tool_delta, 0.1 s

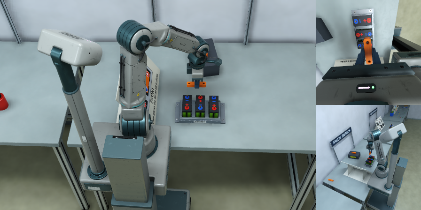R 97 1412 1225, 0 100 0, -5 0 -100, 20. Base. Camera 1660, -4 79 62, 100 5 0

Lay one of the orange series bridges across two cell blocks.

R532506540500501502492 B500500500
